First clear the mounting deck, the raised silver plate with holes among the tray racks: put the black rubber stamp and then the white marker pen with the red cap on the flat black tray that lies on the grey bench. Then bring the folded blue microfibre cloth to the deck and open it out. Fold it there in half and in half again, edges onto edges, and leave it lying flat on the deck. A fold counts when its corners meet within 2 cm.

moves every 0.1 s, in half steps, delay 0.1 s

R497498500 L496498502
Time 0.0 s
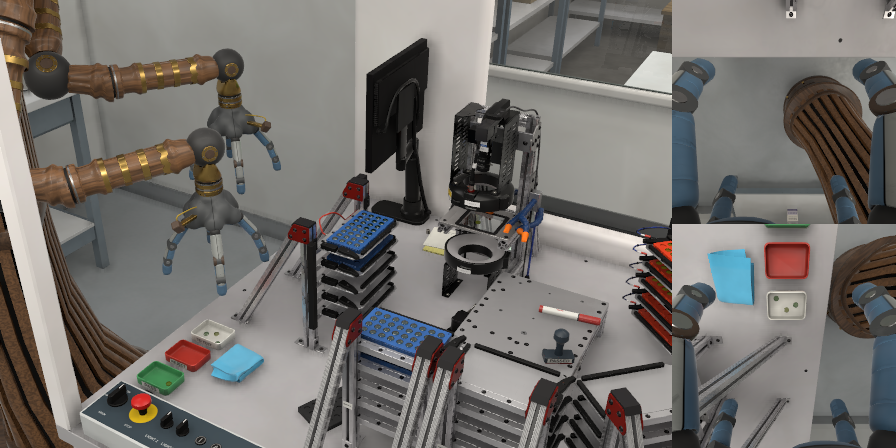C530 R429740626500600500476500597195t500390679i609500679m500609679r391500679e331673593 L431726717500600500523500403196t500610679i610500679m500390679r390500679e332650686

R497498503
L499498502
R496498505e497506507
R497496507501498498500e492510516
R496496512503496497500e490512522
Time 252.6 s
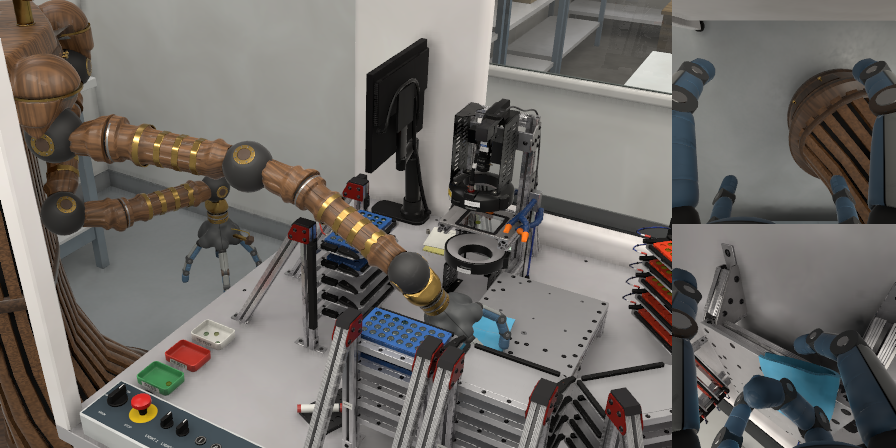C530 R576770575560580505471517594081t500373672i530500679m500474614r453500679e450681628 L414819736500600500523500403196t500610679i610500679m500390679r390500679e326738680

R502500520
R502498520
R500496513
hold
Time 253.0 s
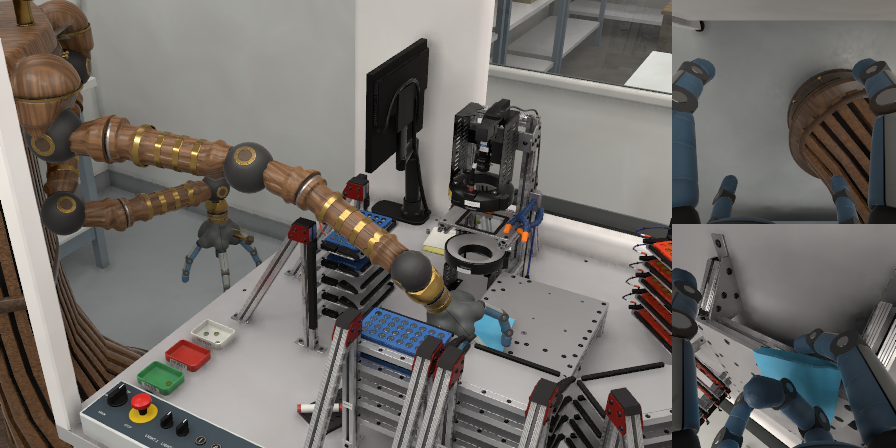C530 R577770579560580505472515595081t500373672i530500679m500474614r453500679e450682629 L414819736500600500523500403196t500610679i610500679m500390679r390500679e326738680

hold
R493490502496494499500
R493486502491488498500
R492482504488486498500
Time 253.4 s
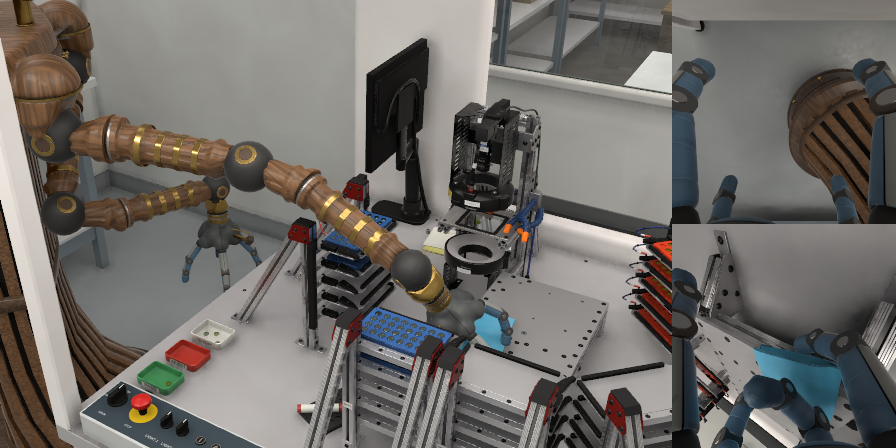C530 R577770579561579505469517594081t500373672i530500679m500474614r453500679e450681629 L414819736500600500523500403196t500610679i610500679m500390679r390500679e326738680

R490484502488486498500
R492486504487484500500
R493490505487484500500
R492490507486482499500
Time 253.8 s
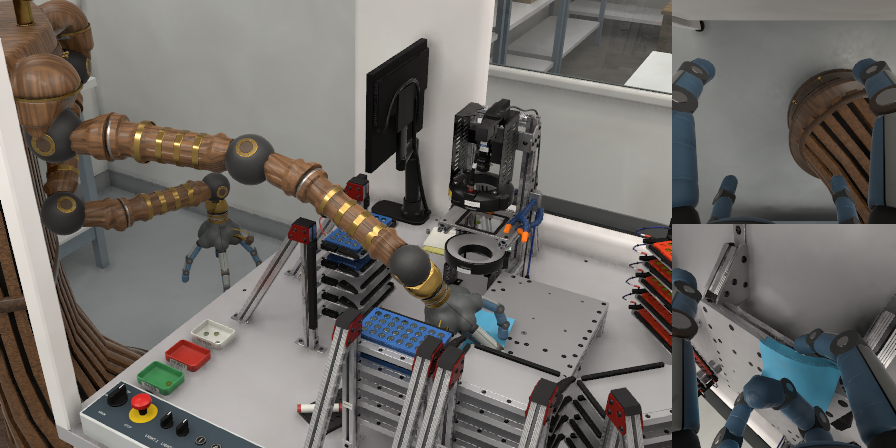C530 R576767579560579505459526587081t500373672i530500679m500474614r453500679e451679632 L414819736500600500523500403196t500610679i610500679m500390679r390500679e326738680

R492490507486482499500
R494490508486482499500
R492490507486482499500
R492492507486482499500
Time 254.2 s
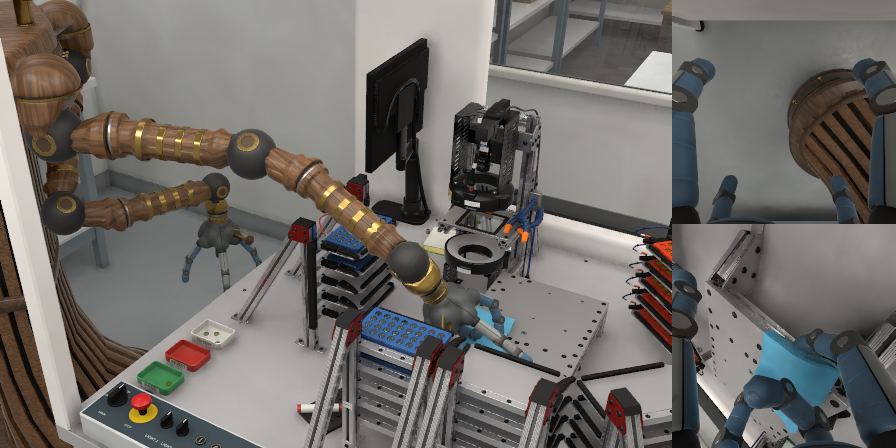C530 R576766580561579505448536577081t500373672i530500679m500474614r453500679e451677634 L414819736500600500523500403196t500610679i610500679m500390679r390500679e326738680

R494494508486480499500
R492494509486480499500
R492492509486480499500
R492492509484480500500
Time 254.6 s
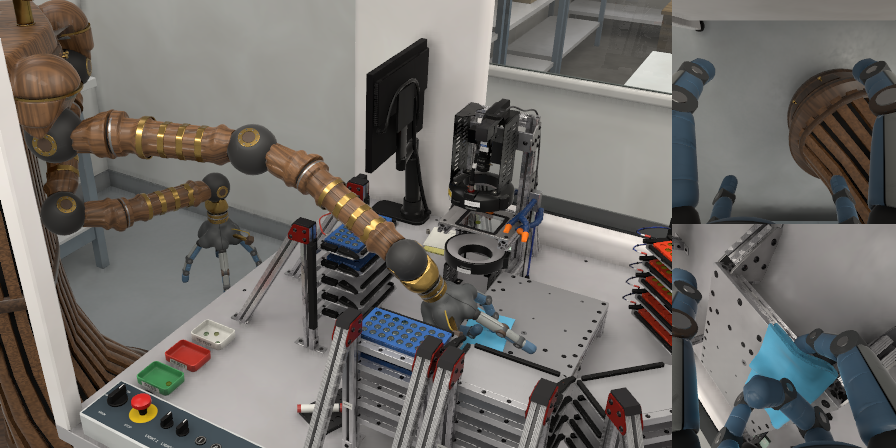C530 R575765581561579505437544564081t500373672i530500679m500474614r453500679e452675636 L414819736500600500523500403196t500610679i610500679m500390679r390500679e326738680

R492494507484482500500
R495494506487484497500
R493494505491488498500
R495496503496494499500
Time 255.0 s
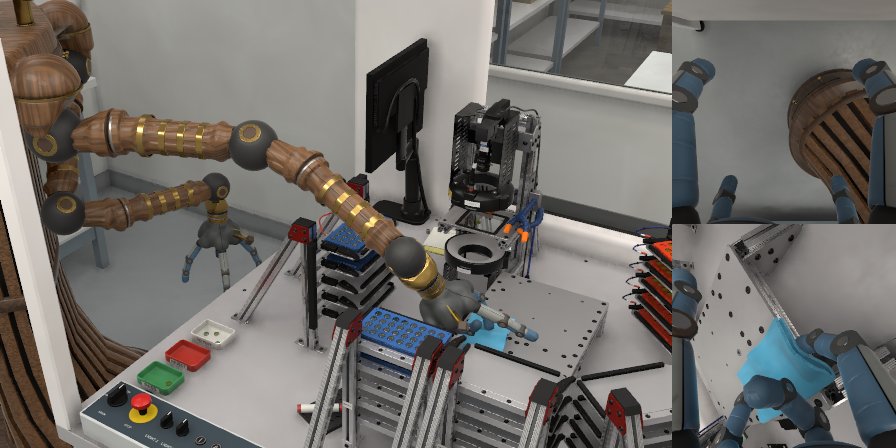C530 R574765583561579505430551550081t500373672i530500679m500474614r453500679e452674639 L414819736500600500523500403196t500610679i610500679m500390679r390500679e326738680

hold
hold
hold
R496488505
R497484507
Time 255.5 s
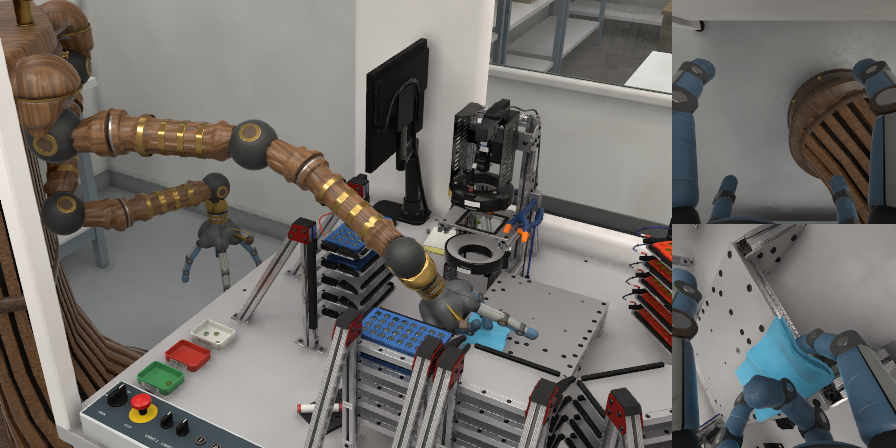C530 R574765583561579505429551548081t500373672i530500679m500474614r453500679e452673639 L414819736500600500523500403196t500610679i610500679m500390679r390500679e326738680

R498486506
hold
R497498500
hold
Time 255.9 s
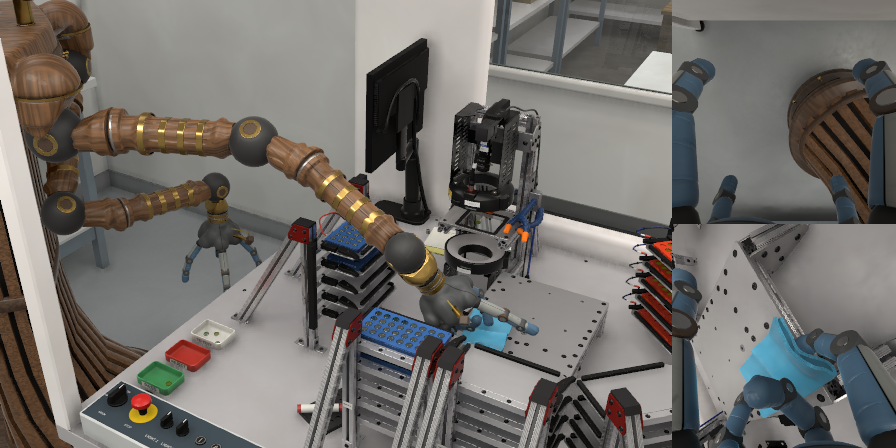C530 R574763583561579505429552548081t500373672i530500679m500474614r453500679e452672640 L414819736500600500523500403196t500610679i610500679m500390679r390500679e326738680

hold
hold
Ri494500501r506500502
hold
R496496502i494500500r506500501
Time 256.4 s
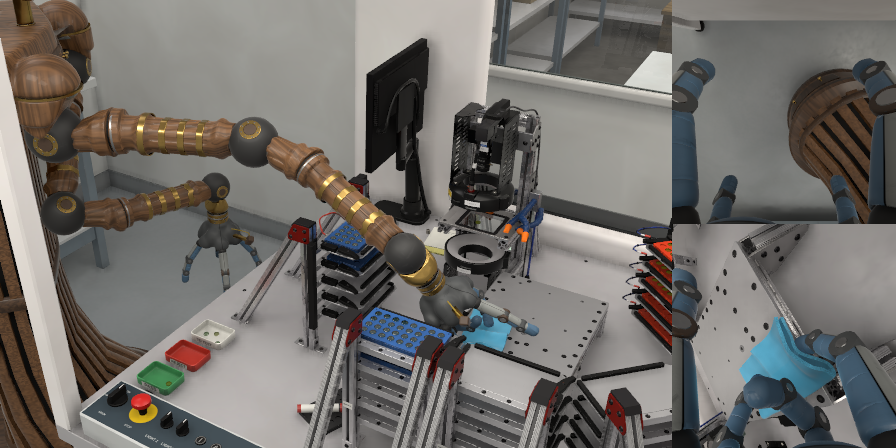C530 R574763583561579505429552548081t500373672i528500680m500474614r455500680e452672640 L414819736500600500523500403196t500610679i610500679m500390679r390500679e326738680

Ri494500500r506500501
Ri494500500r506500501
Ri494500500r506500501
Ri494500500r506500501
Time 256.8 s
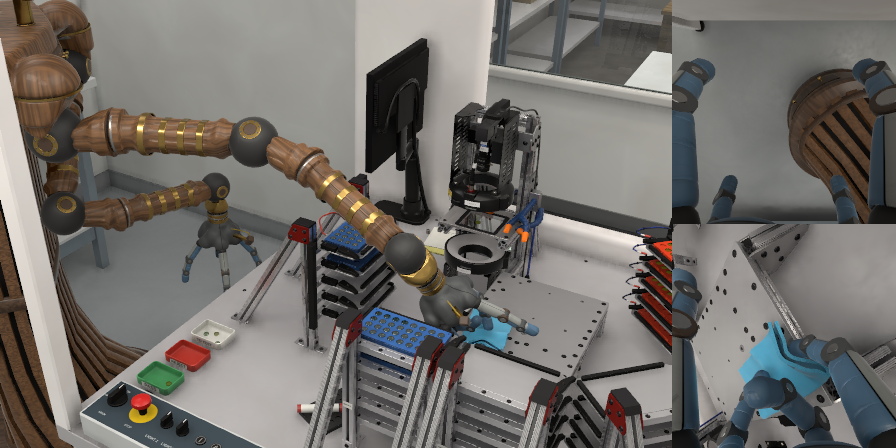C530 R574763583561579505429552548081t500373672i521500681m500474614r462500682e452672640 L414819736500600500523500403196t500610679i610500679m500390679r390500679e326738680

Ri493500499r506500501
Ri492500498r506500501
Ri491500497r506500500
Rr506500500
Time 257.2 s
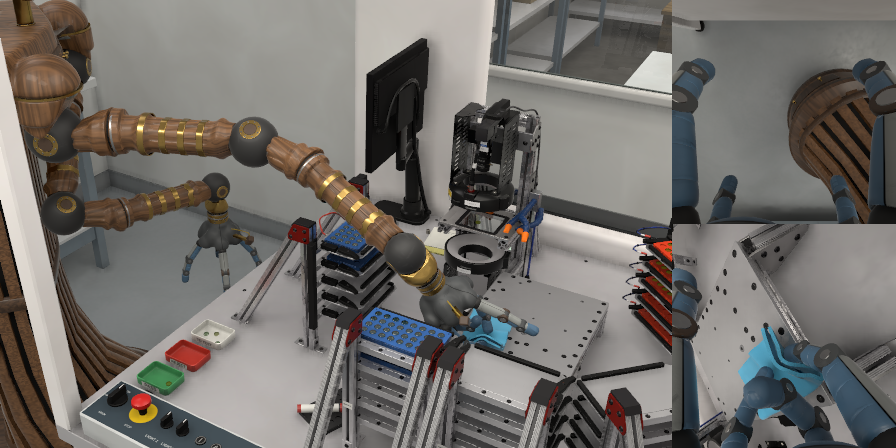C530 R574763583561579505429552548081t500373672i512500679m500474614r469500683e452672640 L414819736500600500523500403196t500610679i610500679m500390679r390500679e326738680

Rr507500500
Rr508500499
Rr509500498
Ri490500494r510500497
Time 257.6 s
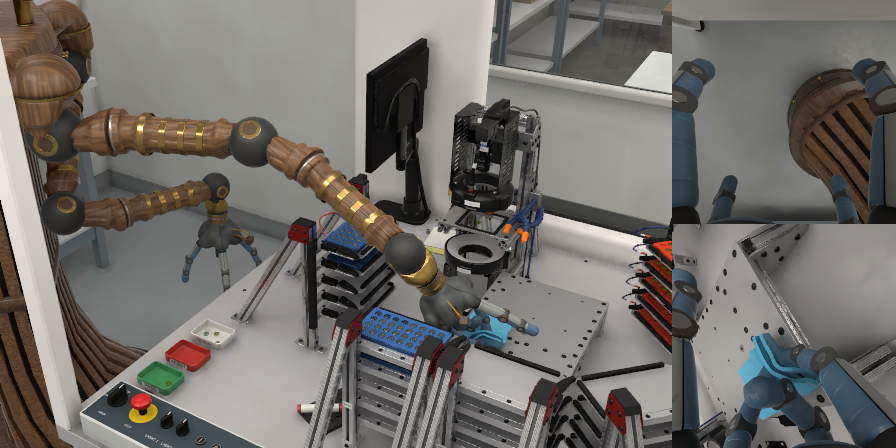C530 R574763583561579505429552548081t500373672i508500678m500474614r476500683e452672640 L414819736500600500523500403196t500610679i610500679m500390679r390500679e326738680

Ri487500492r514500493
Ri487500492r514500493
Ri487500491r514500493
Rr514500493
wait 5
R499486507495500503500
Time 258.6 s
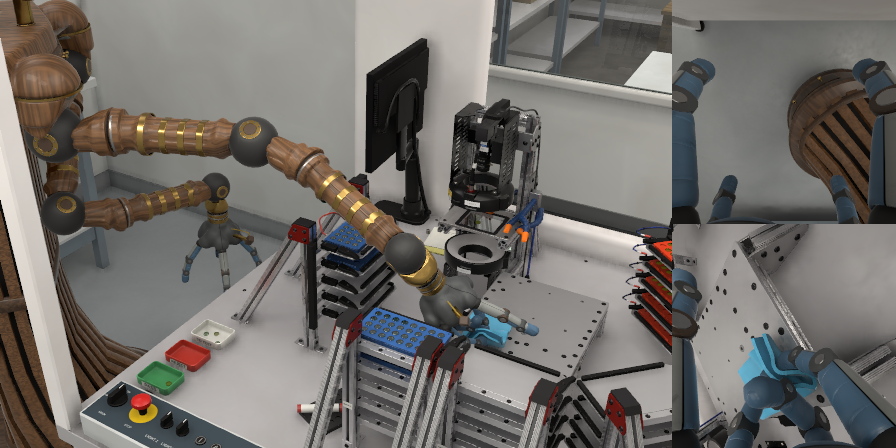C530 R574763583561579505429552548081t500373672i504500676m500474614r483500681e452672640 L414819736500600500523500403196t500610679i610500679m500390679r390500679e326738680

R500476513488500506500
R502472517486500504500
R502474520486500504500
R503478518485500506500
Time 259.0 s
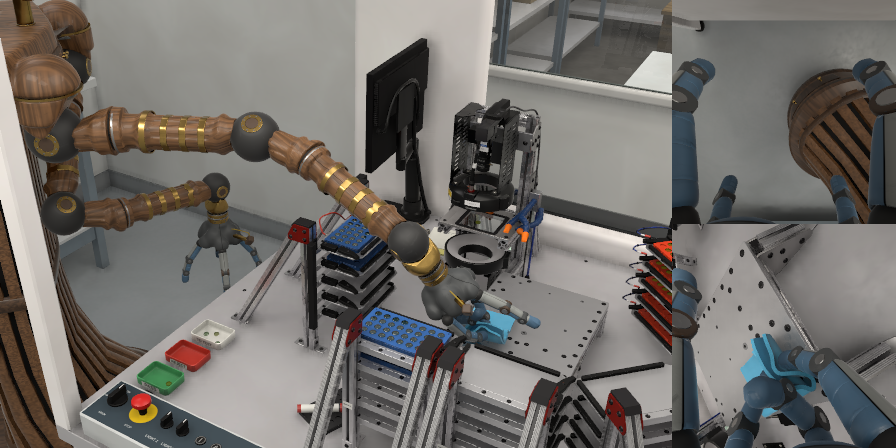C530 R575760585559581500428553545081t500373672i504500676m500474614r483500681e453670645 L414819736500600500523500403196t500610679i610500679m500390679r390500679e326738680

R504482521485500506500
R505484522488500506500
R505486525488500506500
R505490525485500506500
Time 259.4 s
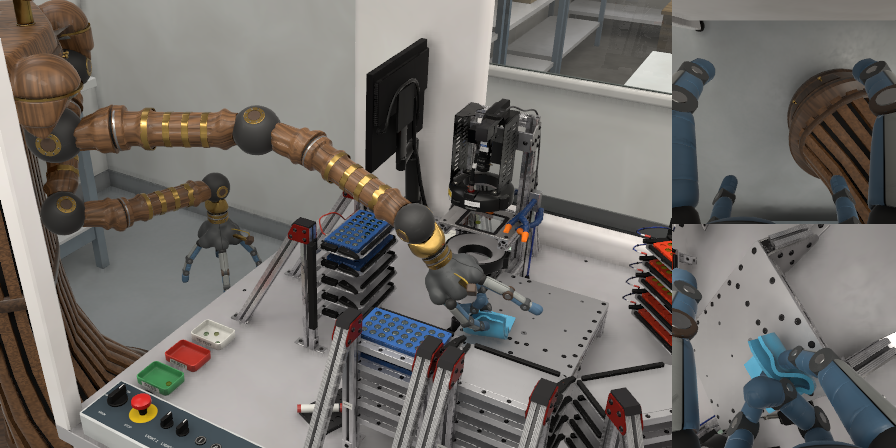C530 R577756589555583492425554539081t500373672i505500676m500474614r483500681e453670651 L414819736500600500523500403196t500610679i610500679m500390679r390500679e326738680

R507492529485500506500
R507494529486502504500
R506498528486500504500
R504502527486500504500
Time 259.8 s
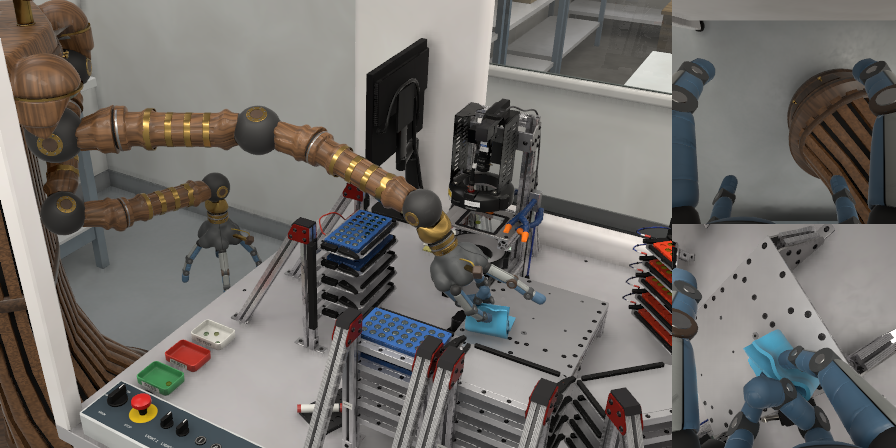C530 R579755595552584483423554534081t500373672i505500676m500474614r483500680e453673658 L414819736500600500523500403196t500610679i610500679m500390679r390500679e326738680

R507504526488500506500
R505504525489500504500
R502506520490500502500
R500502513
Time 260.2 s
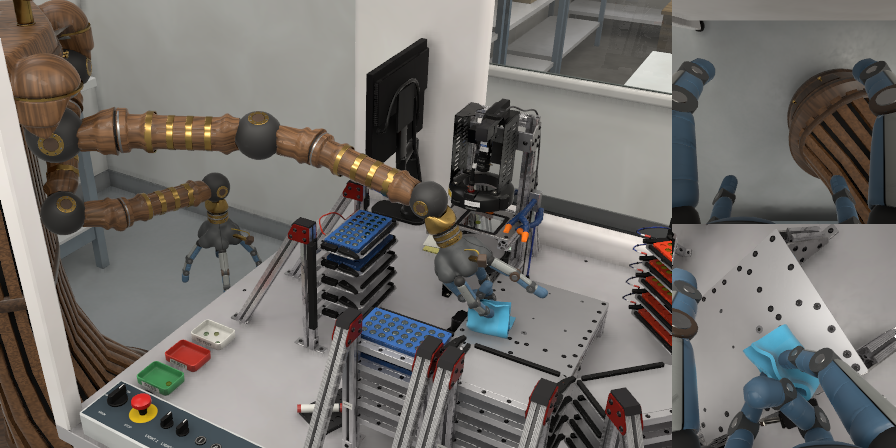C530 R581757600548584475421554529081t500373672i505500676m500474614r483499680e453678661 L414819736500600500523500403196t500610679i610500679m500390679r390500679e326738680

hold
Rr514501493
R496496502500500500500
hold
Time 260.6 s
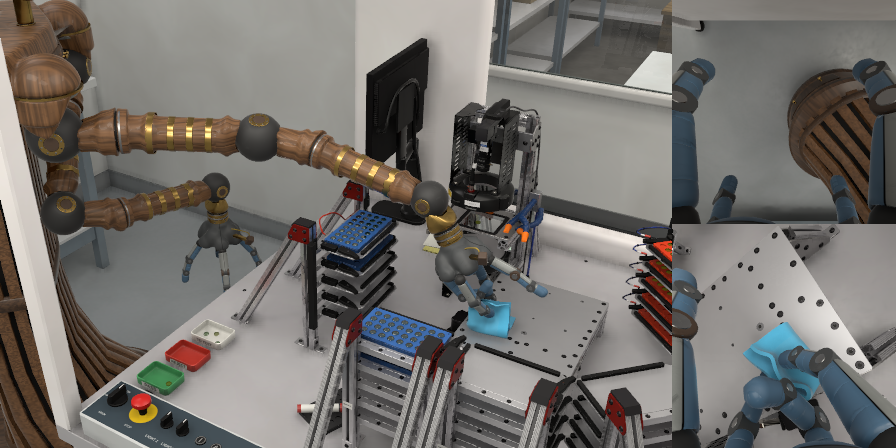C530 R581757601548583473421554527081t500373672i505500676m500474614r483500680e452679662 L414819736500600500523500403196t500610679i610500679m500390679r390500679e326738680

hold
R498498506497500500500
R500500513493500502500
R500504516493500502500
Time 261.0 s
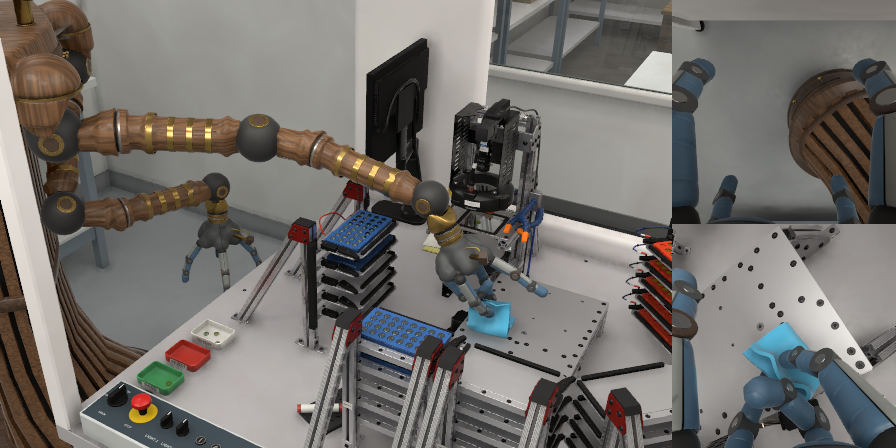C530 R581757601548583472420554527081t500373672i505500676m500474614r483500680e452679661 L414819736500600500523500403196t500610679i610500679m500390679r390500679e326738680

R500504513496500502500
R500504510496500502500
R498506509493500502500
R497504507
